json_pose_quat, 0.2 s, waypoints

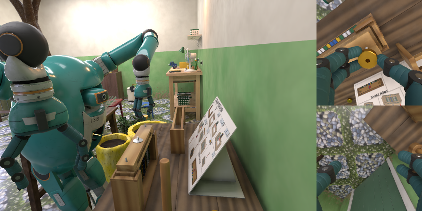R 310 -462 293, -1 0 -100, 68 74 0, 84, tips 0 -51 145, 12 50 147, -12 50 147. L 354 38 231, -1 0 -100, 53 85 0, 20, tips 0 18 145, 12 -19 146, -12 -18 146. Base. Camera 589 -726 504, -21 94 -28, 98 20 -6
{"right": {"position": [0.310, -0.462, 0.293], "rotation": [0.003, -0.362, -0.932, 0.001], "gripper": 0.084, "thumb": [0.000, -0.051, 0.145], "index": [0.012, 0.050, 0.147], "middle": [-0.012, 0.050, 0.147]}, "left": {"position": [0.354, 0.038, 0.231], "rotation": [0.003, -0.275, -0.962, -0.001], "gripper": 0.020, "thumb": [0.000, 0.018, 0.145], "index": [0.012, -0.019, 0.146], "middle": [-0.012, -0.018, 0.146]}, "base": [0.000, 0.000, 0.000]}

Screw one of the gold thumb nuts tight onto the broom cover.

{"right": {"position": [0.310, -0.462, 0.294], "rotation": [0.002, -0.362, -0.932, 0.001], "index": [0.012, 0.050, 0.146], "middle": [-0.012, 0.051, 0.146]}, "left": {"position": [0.355, 0.038, 0.220], "rotation": [-0.001, -0.279, -0.960, 0.001], "gripper": 0.005, "thumb": [0.000, 0.000, 0.137], "index": [0.012, -0.003, 0.141], "middle": [-0.012, -0.002, 0.141]}}
